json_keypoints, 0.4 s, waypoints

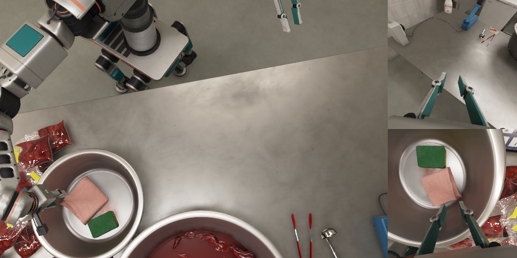R 340 -813 121, -3 10 -99, -27 -96 -9, 37. L 685 93 303, 63 -22 -74, -33 -94 0, 36. Camera 748 -588 1219, -14 21 -97, 83 55 0
{"right": {"points": [344.0, -825.8, 240.6, 348.1, -785.9, 123.9, 332.7, -841.0, 118.7]}, "left": {"points": [608.9, 119.5, 392.0, 675.6, 66.2, 303.2, 694.4, 119.1, 303.2]}}

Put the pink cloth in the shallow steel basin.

{"right": {"points": [382.2, -833.2, 184.4, 378.5, -799.3, 65.8, 370.7, -856.1, 63.7]}, "left": {"points": [609.4, 119.3, 391.4, 676.1, 65.9, 302.6, 694.9, 118.8, 302.7]}}
